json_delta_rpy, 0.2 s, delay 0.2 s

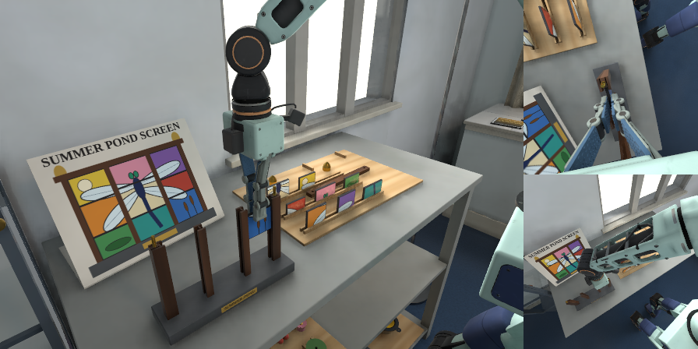R 456 222 166, -1 0 -100, -99 15 1, 5. Base. Camera 83 585 504, 62 -63 -46, -72 -69 -3

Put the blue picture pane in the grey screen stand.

{"arm": {"position": {"x": 0.5, "y": -0.1, "z": -28.7}, "grip": 0.00}}
